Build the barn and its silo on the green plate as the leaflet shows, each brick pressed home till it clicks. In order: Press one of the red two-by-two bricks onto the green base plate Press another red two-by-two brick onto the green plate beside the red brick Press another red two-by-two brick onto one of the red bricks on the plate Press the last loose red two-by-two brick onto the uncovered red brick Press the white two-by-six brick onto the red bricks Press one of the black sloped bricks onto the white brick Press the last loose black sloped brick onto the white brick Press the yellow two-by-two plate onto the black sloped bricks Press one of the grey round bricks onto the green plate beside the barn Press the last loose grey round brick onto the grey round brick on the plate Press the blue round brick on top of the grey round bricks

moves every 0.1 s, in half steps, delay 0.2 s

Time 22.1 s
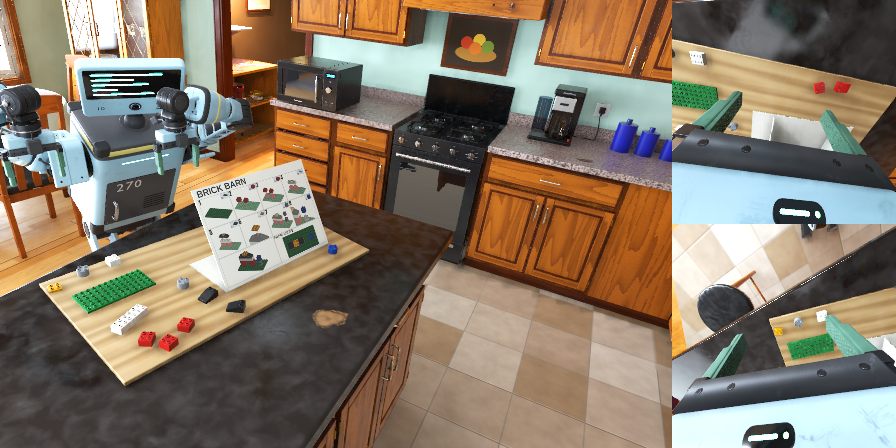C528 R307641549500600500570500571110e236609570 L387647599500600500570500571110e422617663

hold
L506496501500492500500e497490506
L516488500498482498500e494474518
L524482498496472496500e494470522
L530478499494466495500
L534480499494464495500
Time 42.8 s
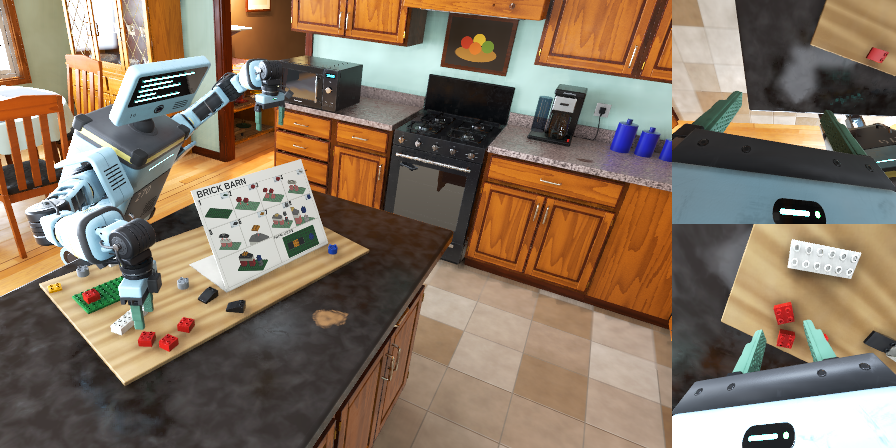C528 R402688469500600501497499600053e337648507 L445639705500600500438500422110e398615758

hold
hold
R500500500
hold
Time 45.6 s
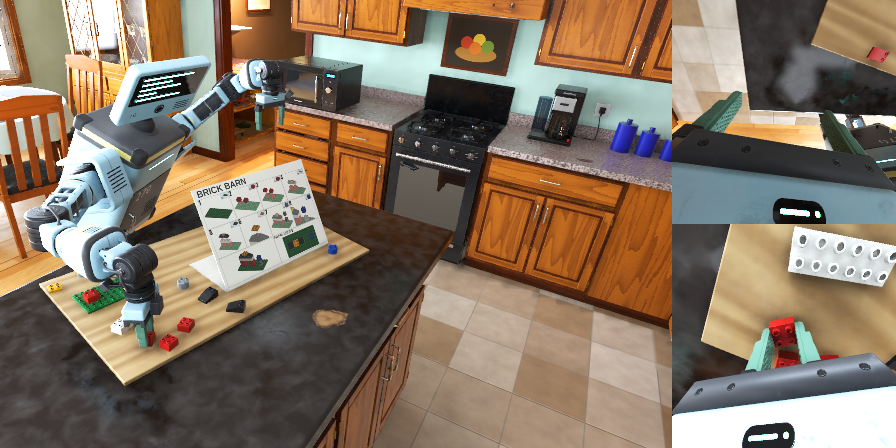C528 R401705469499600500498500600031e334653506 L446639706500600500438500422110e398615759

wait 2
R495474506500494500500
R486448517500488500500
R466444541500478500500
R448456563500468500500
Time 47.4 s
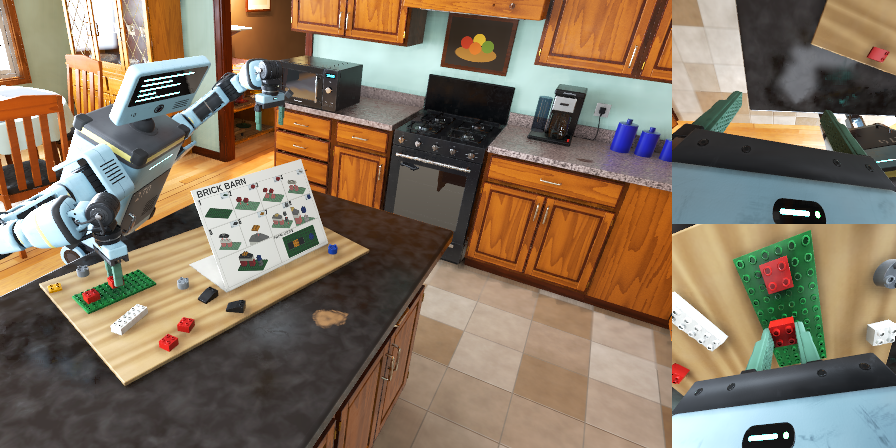C528 R364699516500600499427500568030e291667511 L445639706500600500438500422110e398615759

hold
R502500500500500500500
R502498500
hold
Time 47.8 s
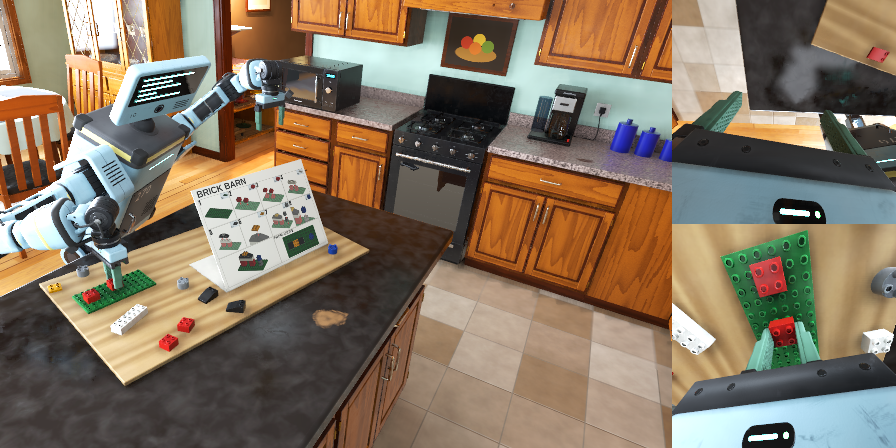C528 R362701517500600500425499566030e289668512 L445639706500600500438500422110e398615759

R500500500
hold
hold
R496502498
R494506495
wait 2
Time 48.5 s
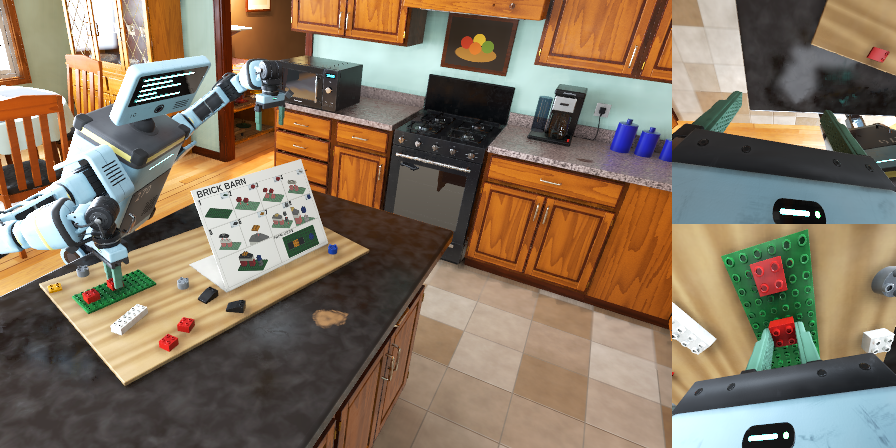C528 R362701517500600500425500566030e289668512 L446639706500600500438500422110e398615759

hold
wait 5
R500500500500498500500
hold
hold
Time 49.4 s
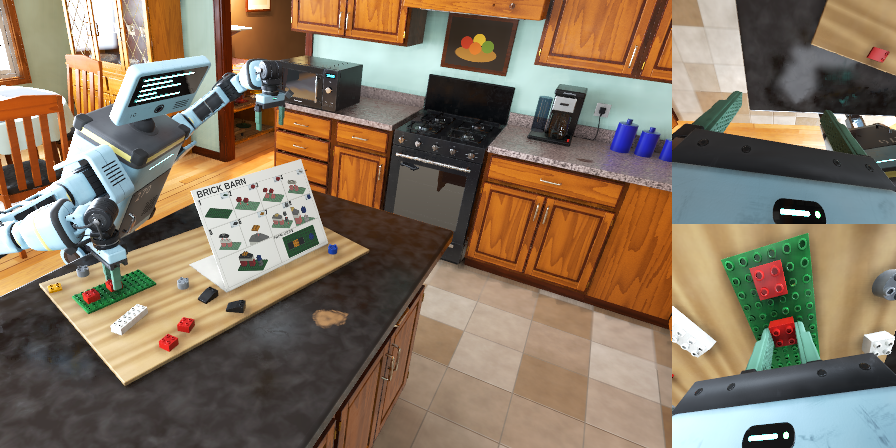C528 R362701517500600500425500566030e288668512 L446639706500600500438500422110e398615759

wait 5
R500506500
R500512500
R500514500
R498516500
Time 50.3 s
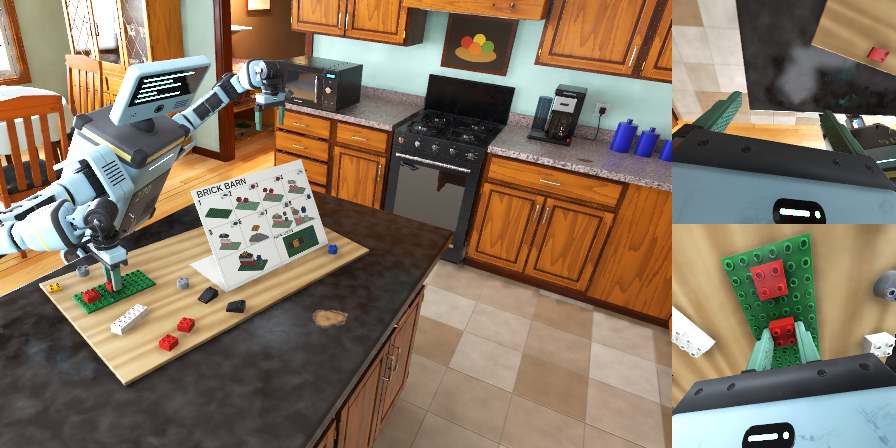C528 R362702517500600500424500565030e288668512 L446639706500600500438500422110e398615759

R498518500
R498516500
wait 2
R498508500
R498502500
R498500500
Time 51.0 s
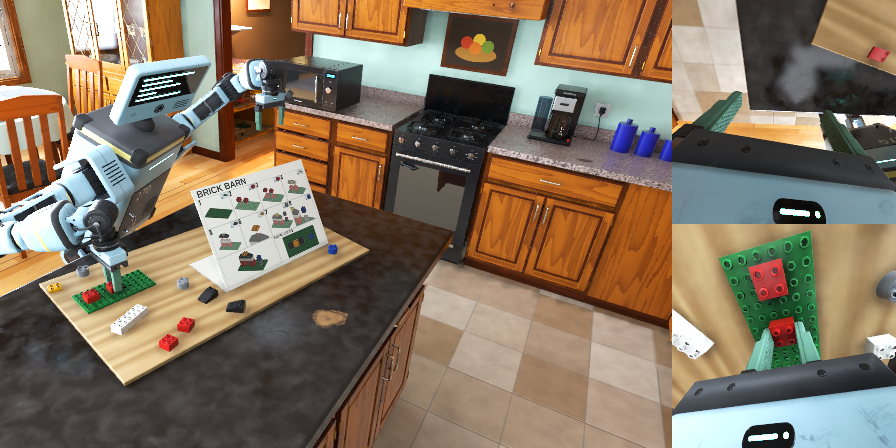C528 R362703517500600500424500565030e288668512 L445639706500600500438500422110e398615759

hold
hold
hold
R500500500500500500523
hold
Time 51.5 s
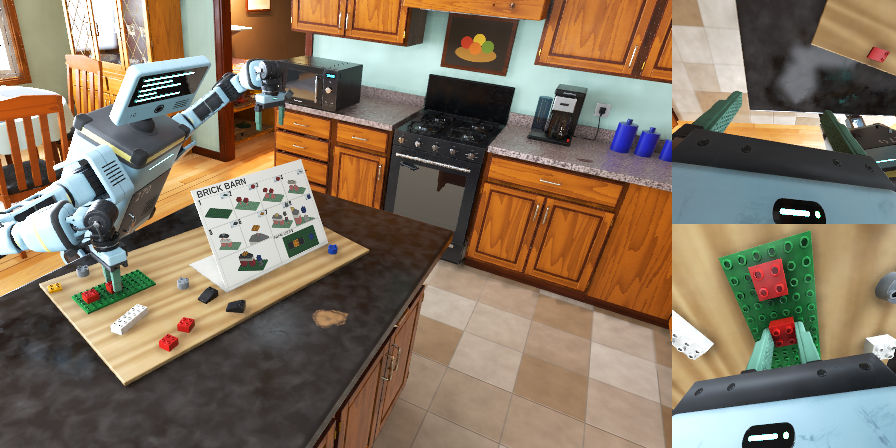C528 R362703517500600500424500565030e288669512 L445639706500600500438500422110e398615759

hold
hold
R500496498
R505478494
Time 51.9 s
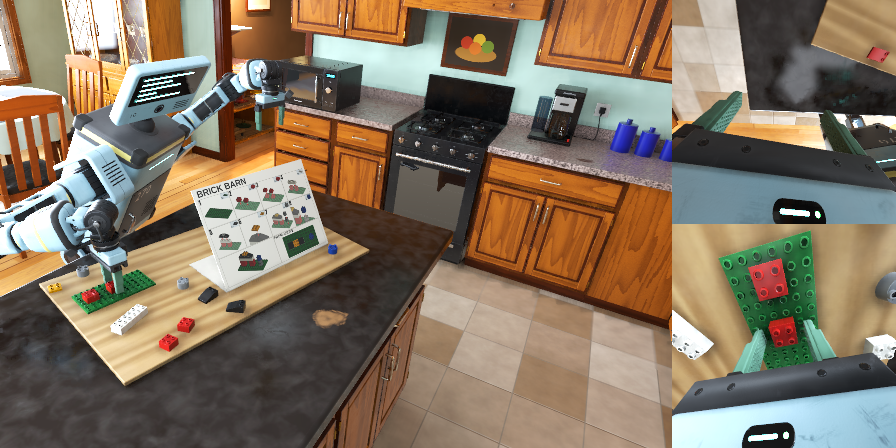C528 R362703517500600500424500565053e288669512 L445639706500600500438500422110e398615759

R513458487500498500500
R533452467500494500500
R553458447500490500500
R566474436500490500500
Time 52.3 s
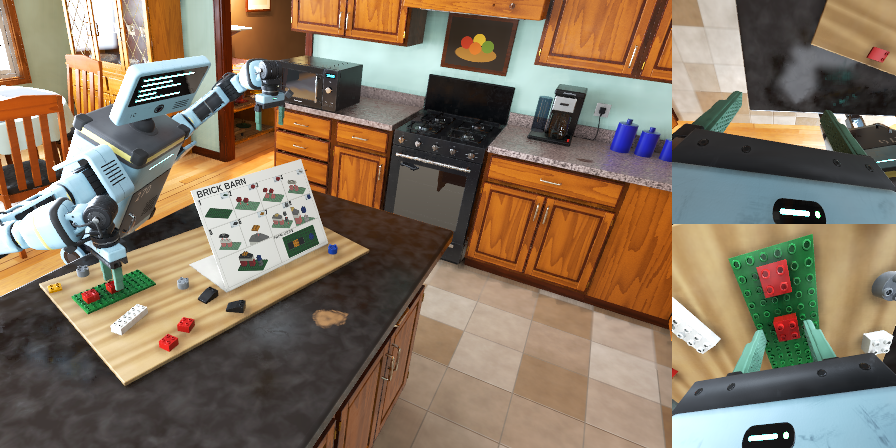C528 R363698515500600500424500565053e290668511 L445639706500600500438500422110e398615759

R571490430500490500500
R573500429500490500500
R573502429498490500500
R573502431498488500500
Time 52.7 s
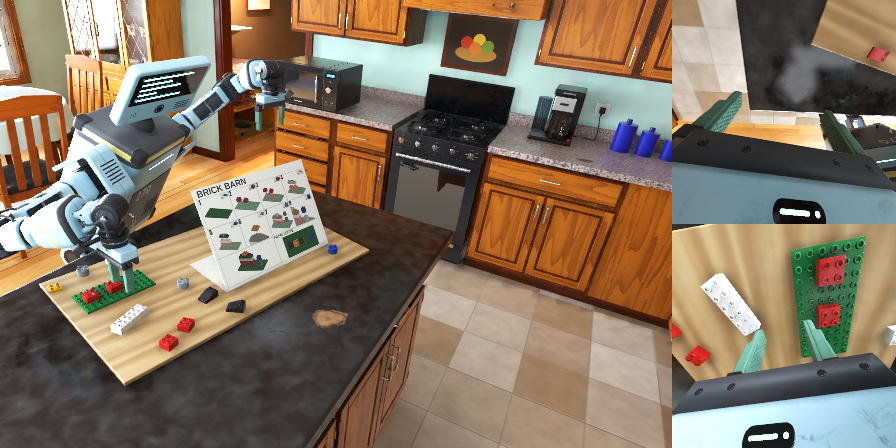C528 R376692502500600501419499559053e303661507 L446639706500600500438500422110e398615759

R573500431498488500500
R573502429498490500500
R571504430498490498500e588478504
R569506434498490498500
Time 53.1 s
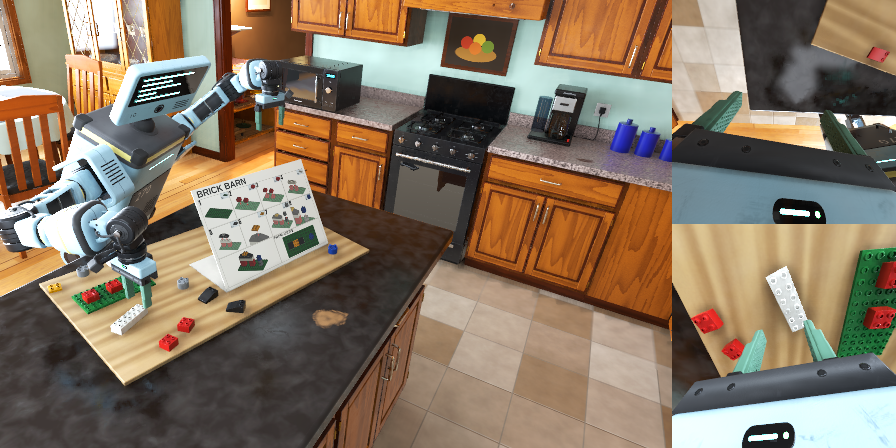C528 R392692487499600501415499552053e320652505 L445639706500600500438500422110e398615759

R564508438498490500500
R553508447496492500500
R540514458498494500500
R523512472
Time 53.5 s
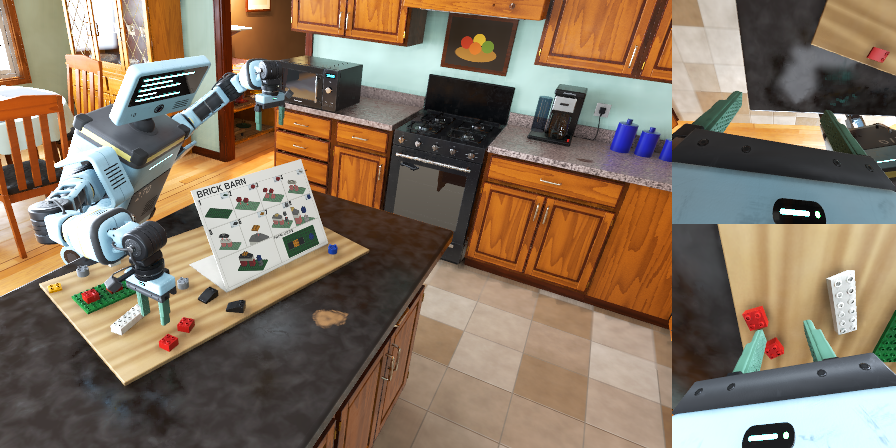C528 R407693473499600501411499545053e340648508 L445639706500600500438500422110e398615759

R509506489
hold
hold
hold
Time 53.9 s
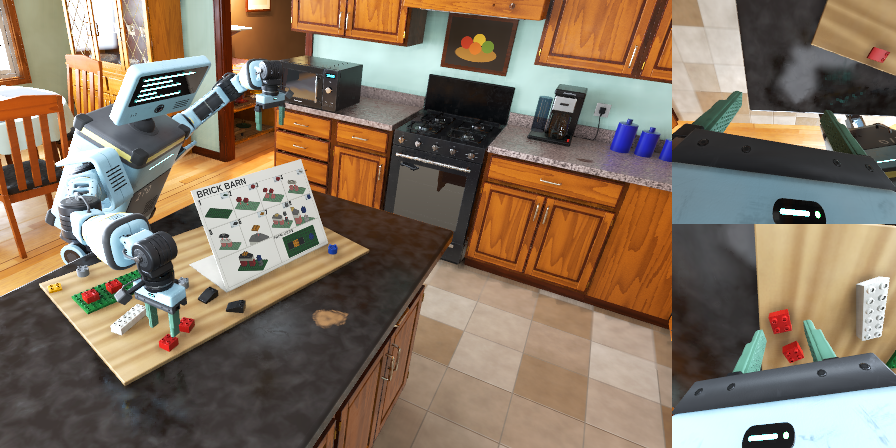C528 R413694467499600501410499543053e352647512 L446639706500600500438500422110e398615759

R504512498498500500500
R510526497
R508536499
R502538498
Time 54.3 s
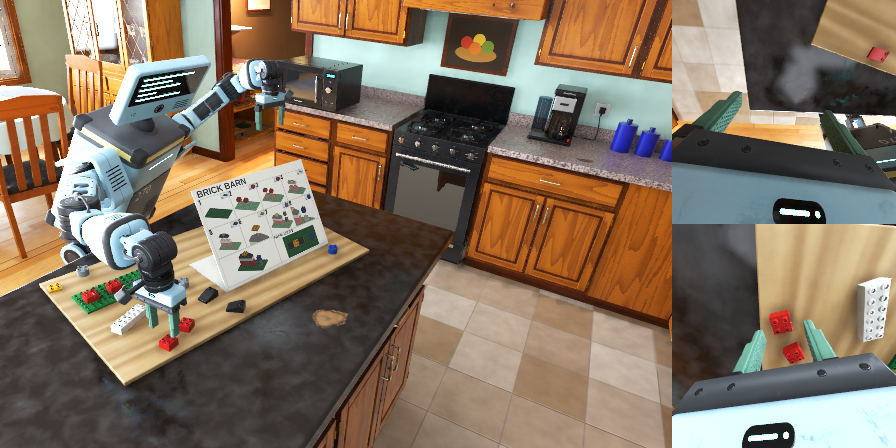C528 R413695467500600500410500543053e352647512 L445639706500600500438500422110e398615759

R500532498
R500522500
R500510502
R500504500
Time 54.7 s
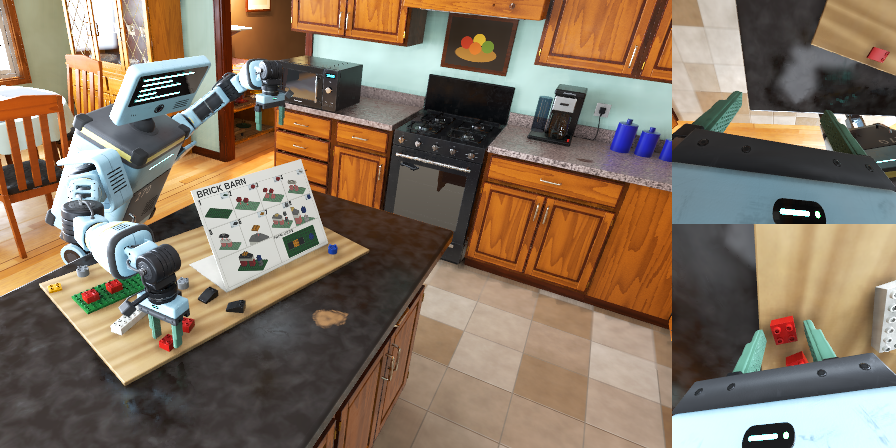C528 R414703466499600500410500543053e353650512 L446639706500600500438500422110e398615759

hold
R500500500500500498460
R500500500500500498460
R500500500500500500460
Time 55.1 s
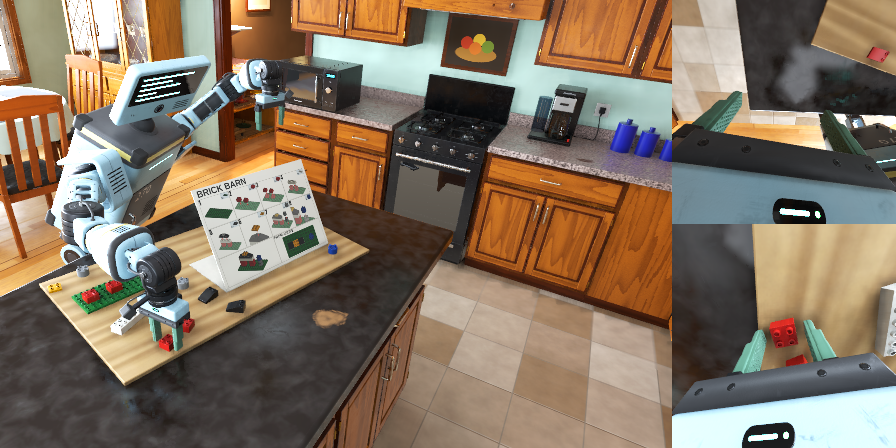C528 R414704466499600500410500543053e352651512 L445639706500600500438500422110e398615759

R502500500500498500466
R500500500
R500500500500500500500
hold
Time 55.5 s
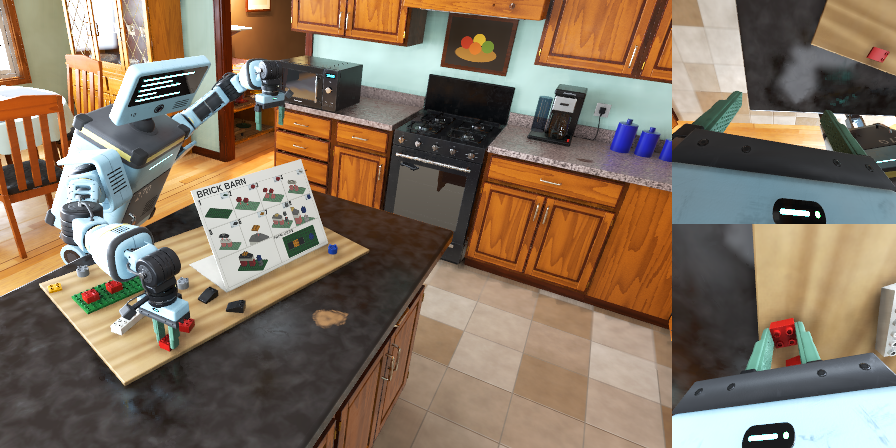C528 R415704466500600500409500543030e352651512 L445639706500600500438500422110e398615759

hold
R487478507500502500500
R474458516
R453458528500506500500
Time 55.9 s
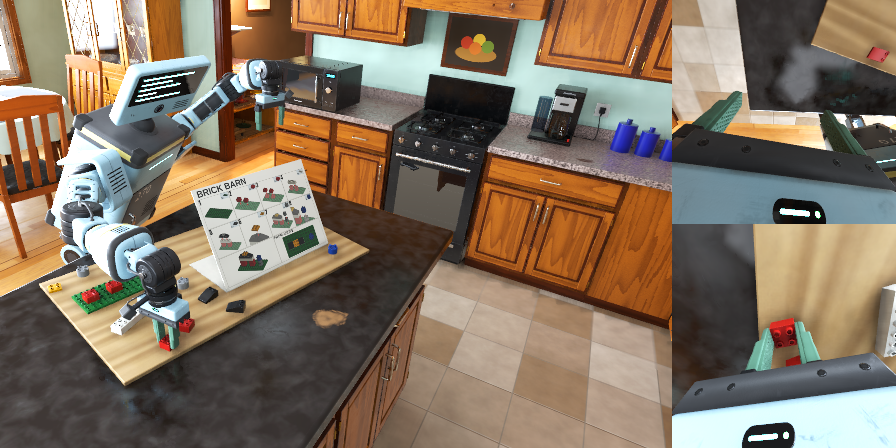C528 R414704467500600500410500543030e352651512 L446639706500600500438500422110e398615759

R434468540500508500500
R421478547502510500500
R415486550502512502500
R412490554502512502500
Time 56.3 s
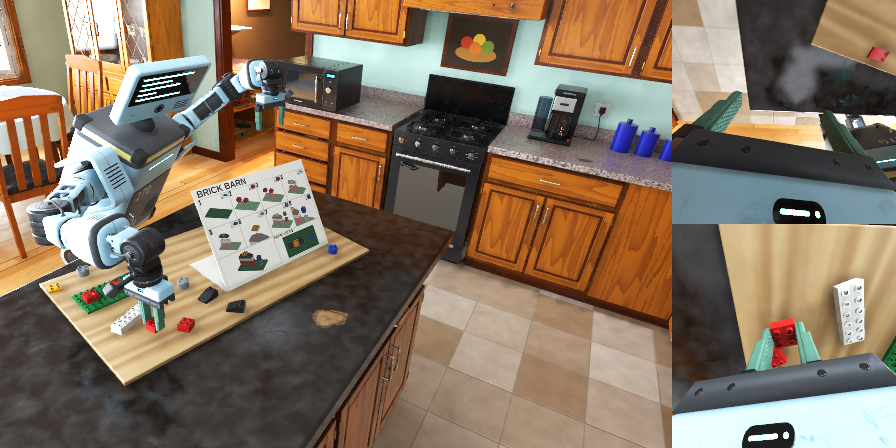C528 R403696473501600499412501547030e336649507 L446639706499600500438500422110e398615759

R412490554502510500500
R413490552502510500500
R415488552502512502500
R412486554502512502500e424534513
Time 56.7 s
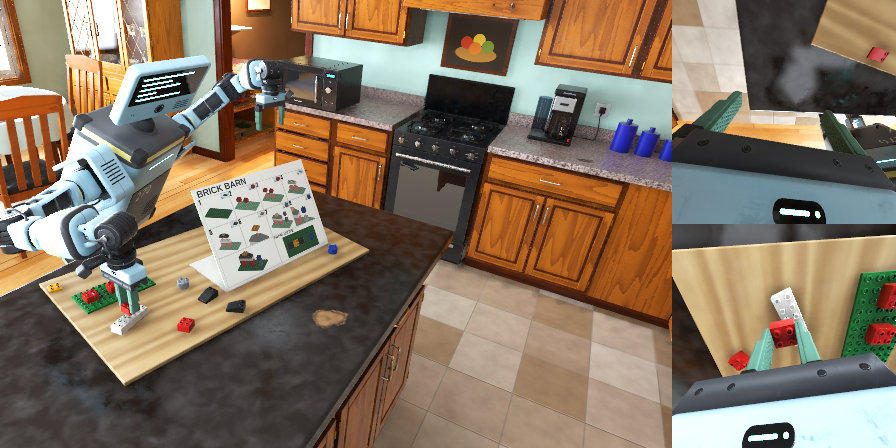C528 R384693485501600499416501554030e314655505 L446639706499600500438500422110e398615759

R410488554502510502500
R409494552502510502500
R413504550502510500500e423522531
R430516542502510500500e429504531
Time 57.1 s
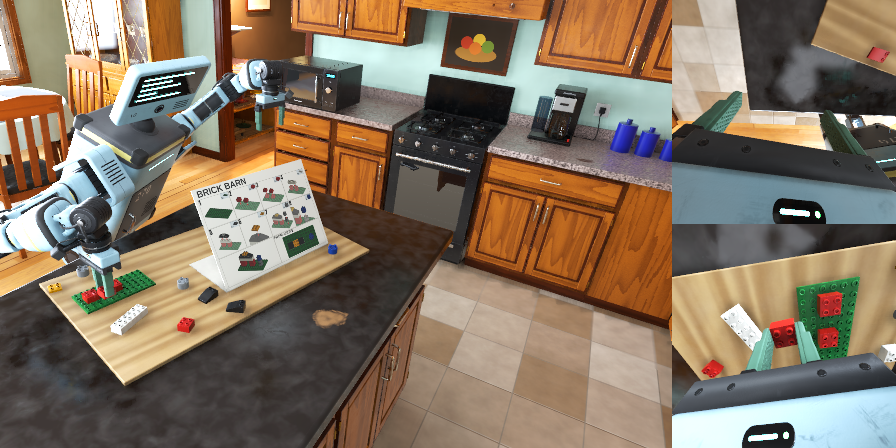C528 R365690496500600499421501561030e296664509 L446639706499600500438500422110e398615759

R455526528502506502500e447504525
R479522514e475506514
R494510503502502500500e491502505
Re496500502
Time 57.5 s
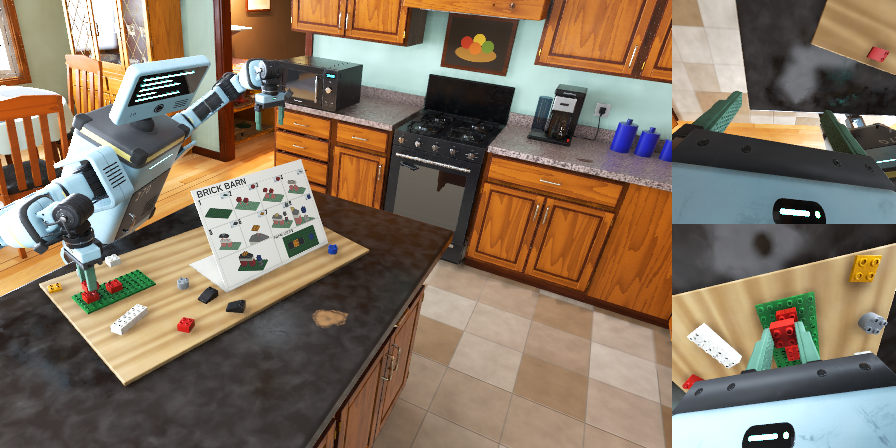C528 R352694504500600499424501565030e282667515 L445639706500600500438500422110e398615759

R500500500
hold
hold
hold
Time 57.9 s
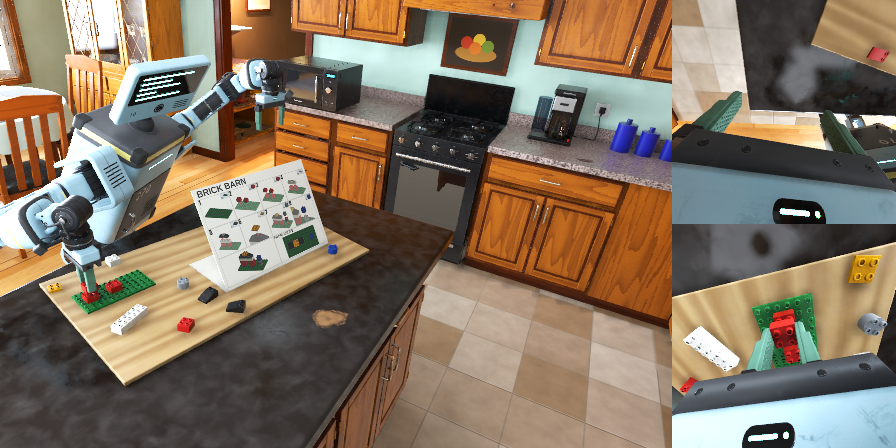C528 R352695504500600500425500566030e280668516 L445639706500600500438500422110e398614759

R496506500
R494512501
R496510502
hold
hold
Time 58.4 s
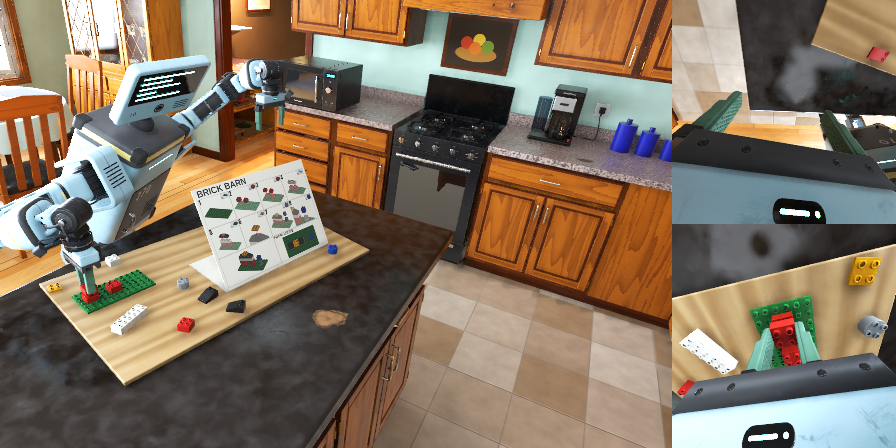C528 R351697504500600500425500566030e279668516 L445639706500600500438500422110e398614759

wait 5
R498500498
hold
hold
hold
hold
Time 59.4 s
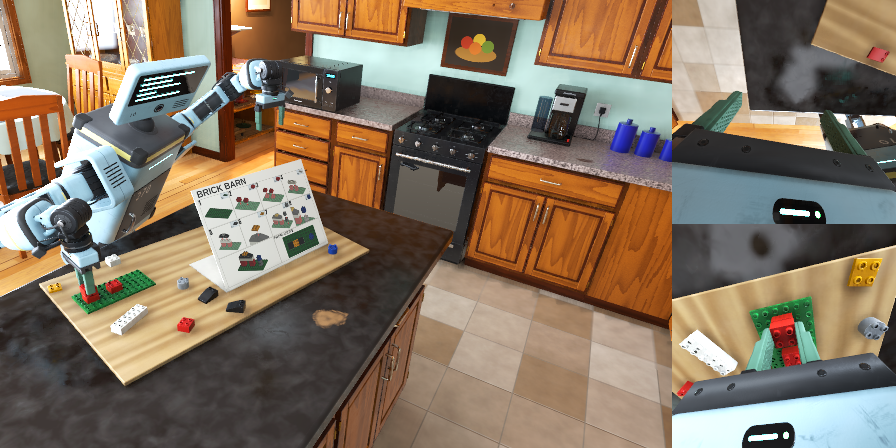C528 R351697504500600500425500566030e279668517 L446639706500600500438500422110e398614759

hold
hold
hold
R502498500
hold
R502498500
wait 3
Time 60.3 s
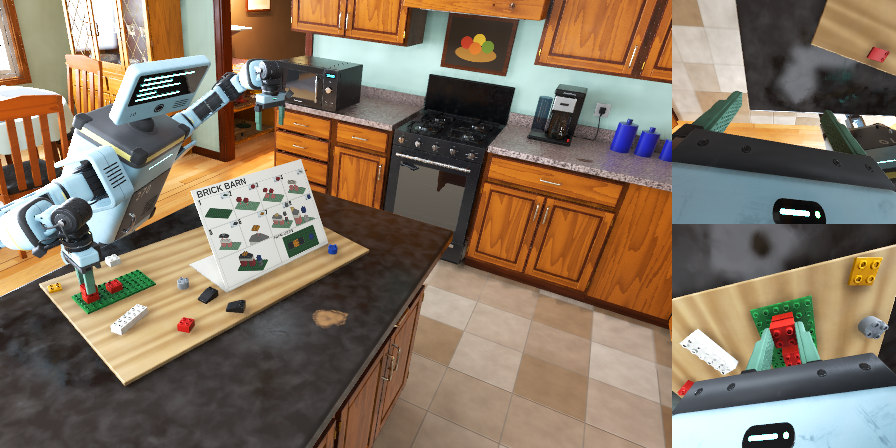C528 R351696504500600500425500566030e279668516 L446639706500600500438500422110e398614759

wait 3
R500508500
R498514500
R498514500
R498518500
R498520500
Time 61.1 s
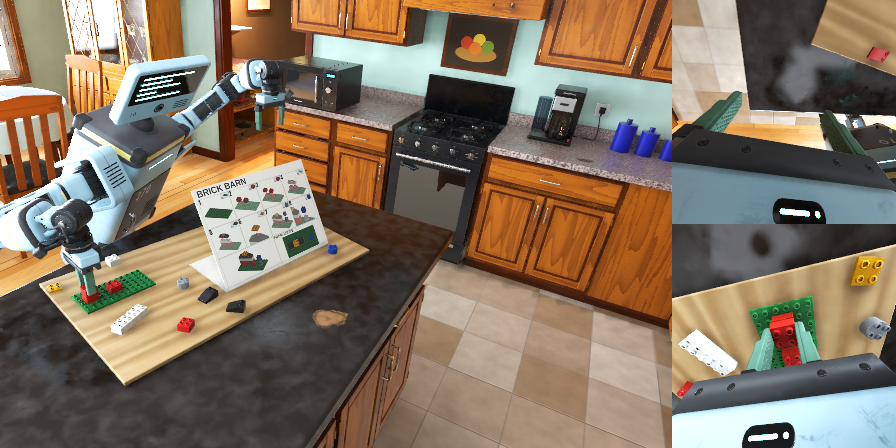C528 R351697504501600500425501566030e279668517 L445639706500600500438500422110e398614759

R498518500
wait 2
R498510500
R498504500
hold
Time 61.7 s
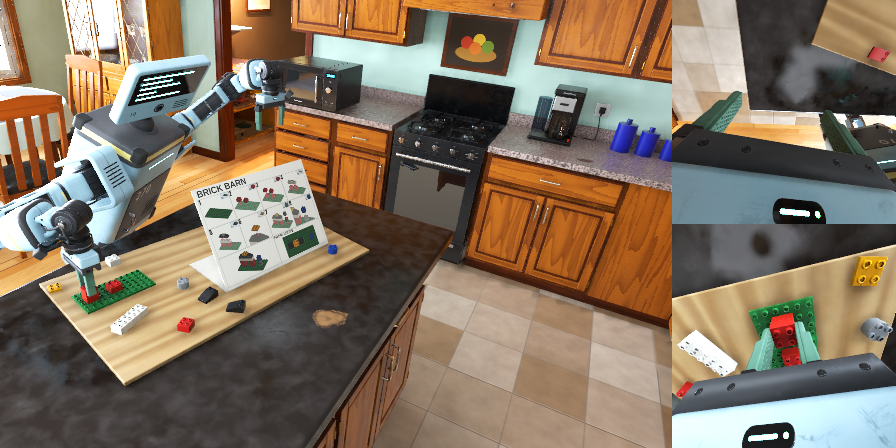C528 R351698504501600500425501566030e279669517 L445640706500600500438500422110e398614759

hold
hold
R498502500500500502523
hold
hold
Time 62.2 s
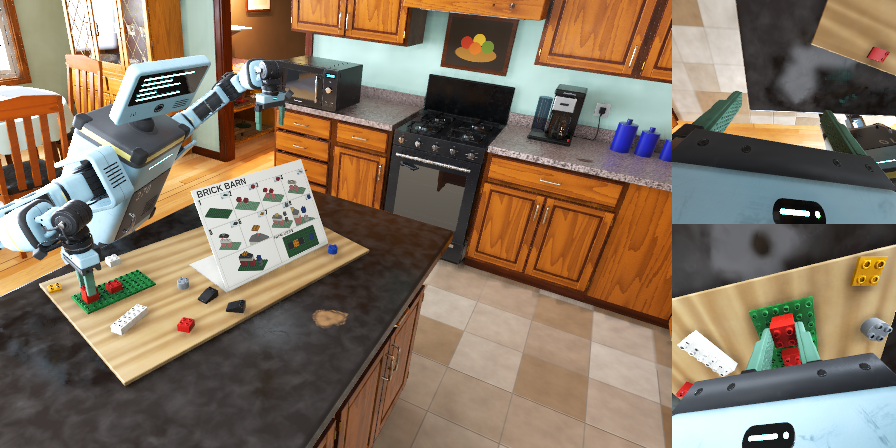C528 R351698504501600500425501566030e279669517 L446639706500600500438500422110e398614759

hold
R502498500
R510478497500498500500
R523460494500494500500
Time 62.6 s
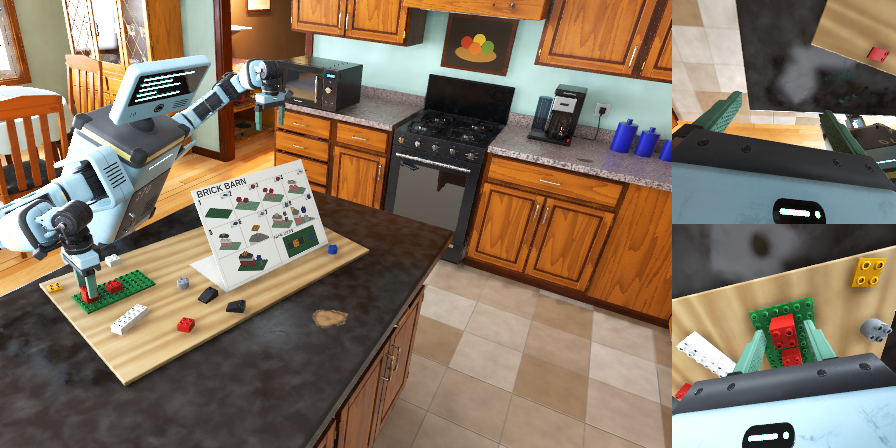C528 R351698504500600500425500566053e279669517 L445639706500600500438500422110e398614759

R551460487500488500500
R577470477500482500500
R591484471500478500500
R595494469500478500500
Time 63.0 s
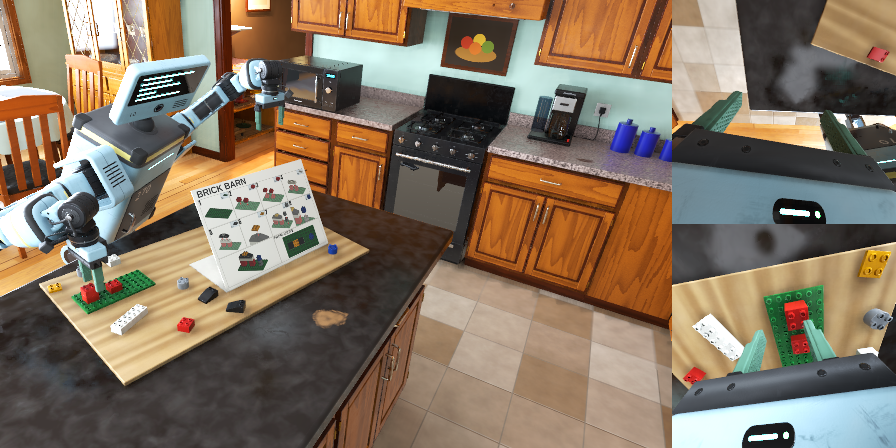C528 R359691502500600500421500561053e286666513 L445639706500600500438500422110e398614759

R595500469500478500500
R595502469498478500500
R597502469498478498500
R595502471500480498500e589474492
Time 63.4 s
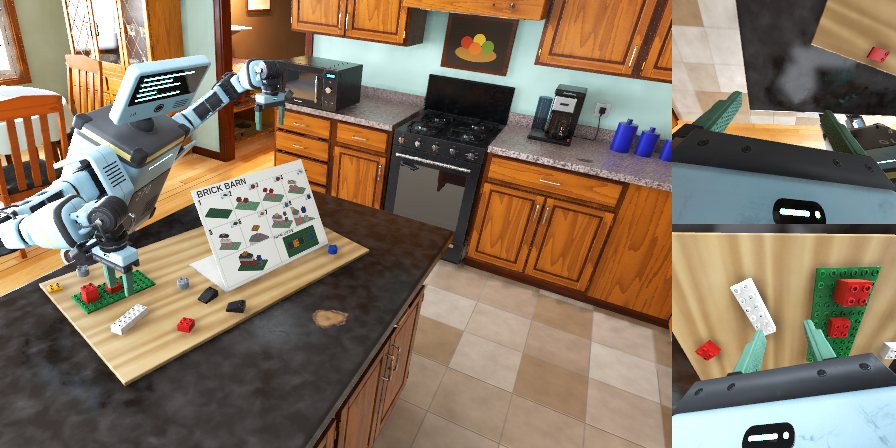C528 R379690495499600500412499547053e304658507 L445639706500600500438500422110e398614759

R595504473500480500500e592478501
R593506473498478500500e590476509
R595508471498478498500e595478513
R591512471498480498500e594480521
